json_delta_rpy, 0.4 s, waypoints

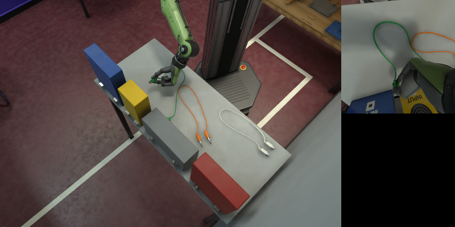R 224 -554 72, -20 -93 -31, 43 20 -88, 3, tips 15 33 124, 16 57 125, 7 46 63, -10 44 56. Camera 860 -657 1029, -42 11 -90, 31 95 -3

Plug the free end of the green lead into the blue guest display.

{"arm": {"position": {"x": -70.5, "y": -71.1, "z": -6.5}, "rotation": {"roll": -6.6, "pitch": 20.4, "yaw": -3.4}, "grip": 0.00, "thumb": {"thumb_x": 3.4, "thumb_y": 29.4, "thumb_z": -13.1}, "index": {"index_x": 5.4, "index_y": -29.1, "index_z": -15.0}, "middle": {"middle_x": 0.0, "middle_y": 0.0, "middle_z": 0.1}}}
